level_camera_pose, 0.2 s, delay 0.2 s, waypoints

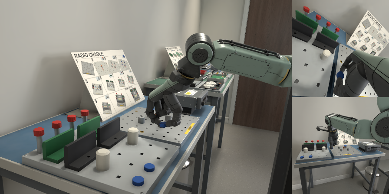R 71 268 698, 13 99 -4, -71 12 69, 10, tips 22 36 128, 24 75 130, 8 54 76, -13 52 67. Base. Camera 1157, 1 24 97, 100 -5 0
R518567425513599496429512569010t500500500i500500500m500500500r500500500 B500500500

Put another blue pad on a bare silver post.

R523567447513599497429512569000t500503499i500497498m500499501 B500500501
